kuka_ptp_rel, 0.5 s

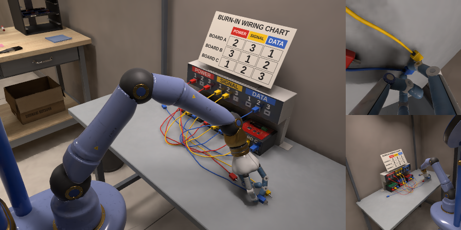R joints 16 33 -12 93 -33 44 86, 513 -343 870, 2 -53 -85, 1 -85 53, 29, tips 0 28 103, 17 10 147, -17 10 147. Torso joints 415. Base. Camera -133 -618 1569, 59 61 -53, 73 -68 3

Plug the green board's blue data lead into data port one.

GRIP(7.7)
SET_index({index_x -11.8, index_y -3.0, index_z -7.4})
SET_middle({middle_x 10.4, middle_y -4.1, middle_z -7.0})
